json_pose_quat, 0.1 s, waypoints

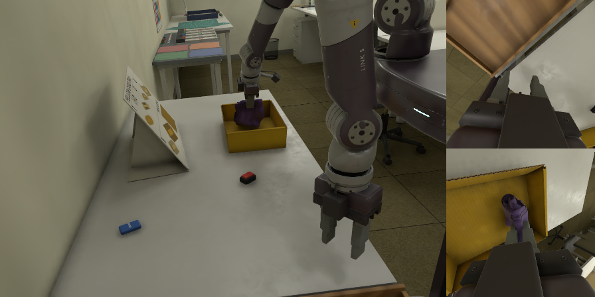R 367 -615 108, 0 -47 -88, -2 -88 47, 13. L 320 170 119, 0 0 -100, 61 -79 0, 46. Base. Camera 531 629 556, -4 -89 -45, -99 8 -8
{"right": {"position": [0.367, -0.615, 0.108], "rotation": [0.242, 0.970, -0.009, 0.002], "gripper": 0.013}, "left": {"position": [0.320, 0.170, 0.119], "rotation": [0.002, -0.947, -0.320, 0.001], "gripper": 0.046}, "base": [0.000, 0.000, 0.000]}

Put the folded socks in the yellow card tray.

{"right": {"position": [0.368, -0.577, 0.103], "rotation": [0.242, 0.970, -0.011, 0.003], "gripper": 0.008}, "left": {"position": [0.320, 0.169, 0.119], "rotation": [-0.001, -0.949, -0.316, 0.003]}, "base": [0.000, 0.001, 0.000]}
